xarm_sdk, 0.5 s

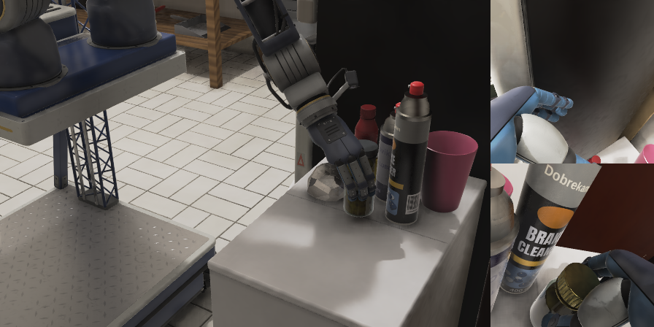R 824 -11 664, 25 22 -94, 76 -65 5, 40, tips 13 13 104, 18 66 105, 3 66 105, -10 60 102. L 629 167 999, 75 -24 -62, -16 -97 19, 81, tips 13 10 103, 18 -89 104, 3 -89 105, -11 -90 102. Camera 1128 -778 1140, -49 73 -48, 84 55 -2
right.set_servo_cartesian([824.4, -10.6, 663.9, 176.7, -19.0, 50.7])
right.set_gripper_position(423)
right.move_thumb(13.1, 13.1, 104.4)
right.move_index(17.8, 66.0, 105.3)
right.move_middle(3.2, 65.7, 105.3)
right.move_ring(-10.4, 59.8, 102.4)
left.set_servo_cartesian([628.7, 166.7, 998.7, 163.2, -49.6, 3.6])
left.set_gripper_position(850)
left.move_thumb(12.6, 10.3, 103.3)
left.move_index(17.8, -89.0, 104.3)
left.move_middle(3.4, -89.5, 105.3)
left.move_ring(-10.6, -90.1, 102.1)

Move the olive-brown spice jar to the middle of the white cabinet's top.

right.set_servo_cartesian([824.8, -9.7, 653.1, 176.7, -19.2, 50.6])
right.set_gripper_position(271)
right.move_thumb(15.2, 39.2, 98.2)
right.move_index(17.3, 50.9, 103.2)
right.move_middle(3.8, 55.1, 102.5)
right.move_ring(-10.4, 59.7, 102.4)
left.set_servo_cartesian([628.6, 166.8, 998.7, 163.2, -49.7, 3.7])
